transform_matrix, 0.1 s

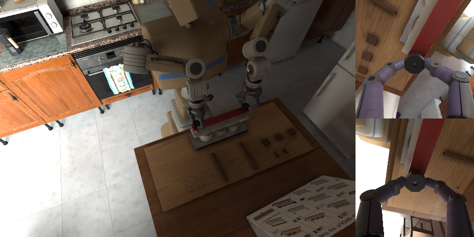R 399 -126 195, 0 0 -100, 97 24 0, 27, tips 0 -21 145, 0 22 146. L 399 130 195, 0 0 -100, -85 -52 0, 27, tips 0 22 145, 0 -22 146. Base. Camera 860 -330 963, -55 14 -82, 35 94 -7
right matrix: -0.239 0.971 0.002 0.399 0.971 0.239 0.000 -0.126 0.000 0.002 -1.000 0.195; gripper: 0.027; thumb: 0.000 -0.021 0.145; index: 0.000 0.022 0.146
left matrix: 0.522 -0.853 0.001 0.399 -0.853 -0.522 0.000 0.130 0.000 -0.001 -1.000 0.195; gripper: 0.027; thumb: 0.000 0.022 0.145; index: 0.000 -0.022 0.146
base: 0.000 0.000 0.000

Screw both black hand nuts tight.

right matrix: -0.231 0.973 0.001 0.400 0.973 0.231 0.001 -0.127 0.000 0.001 -1.000 0.196; gripper: 0.012; thumb: 0.000 0.003 0.134; index: 0.000 -0.012 0.129
left matrix: 0.520 -0.854 0.001 0.399 -0.854 -0.520 0.000 0.130 0.001 -0.001 -1.000 0.196; gripper: 0.012; thumb: 0.000 -0.002 0.134; index: 0.000 0.013 0.128
